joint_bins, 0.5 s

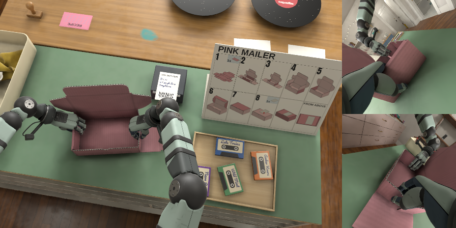R joints 112 22 32 60 4 -64 -88, 579 -157 40, -17 0 -99, 11 99 -2, 0, tips 13 33 104, 18 44 105, 3 46 105, -10 39 101. L joints 98 16 43 47 -7 -64 -92, 603 71 16, -4 -20 -98, 9 97 -21, 6, tips 12 -31 104, 18 -50 105, 3 -48 104, -11 -47 101. Torso joints 618. Base. Camera 224 -263 1100, 38 0 -92, 1 -100 1

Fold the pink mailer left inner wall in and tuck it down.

128 128 128 128 128 128 128 39 128 121 128 128 135 128 127 136 128 127 137 129 128 128 128 129 128 128 128 0 128 128 128 128 128 128 128 128 128 128 128 128 128 128 128 128
